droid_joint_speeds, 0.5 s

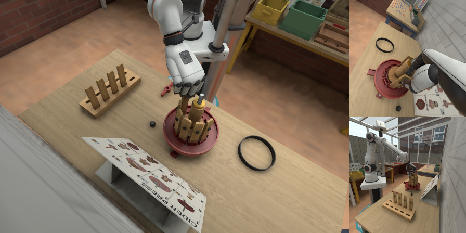R joints -61 7 115 33 49 -95, 204 516 245, -1 2 -100, -39 92 2, 0, tips 21 50 176, 23 78 178, 9 64 89, -15 61 79, -31 59 72. Torso joints 512. Base. Camera 383 941 783, -18 -51 -84, -98 20 8

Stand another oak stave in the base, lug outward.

[0.00, 0.03, 0.03, 0.06, -0.04, -0.05, 1.00, 0.000, 0.000, 0.000, 0.000, 0.000, 0.000, 0.000, 0.000, 0.000, 0.000, 0.000, 0.000, 0.000, 0.000, 0.000, 0.000, 0.000, 0.000, 0.000]
